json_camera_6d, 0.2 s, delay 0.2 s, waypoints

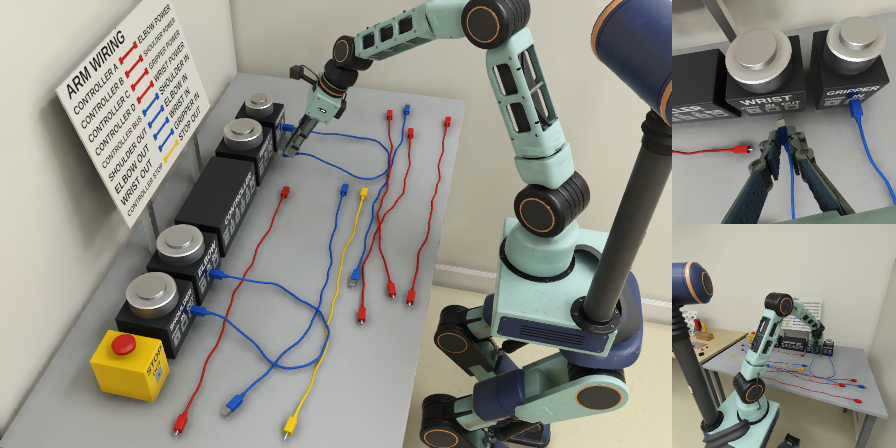R -101 -181 1629, -49 62 61, 6 -68 73, 13. Base. Camera 1055, 0 -73 -68
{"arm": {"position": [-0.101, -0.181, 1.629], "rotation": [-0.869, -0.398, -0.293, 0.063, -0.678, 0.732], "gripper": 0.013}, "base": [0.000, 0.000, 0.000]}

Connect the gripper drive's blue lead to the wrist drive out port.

{"arm": {"position": [-0.110, -0.181, 1.646], "rotation": [-0.844, -0.499, -0.195, 0.230, -0.666, 0.710], "gripper": 0.000}, "base": [0.000, 0.000, 0.000]}
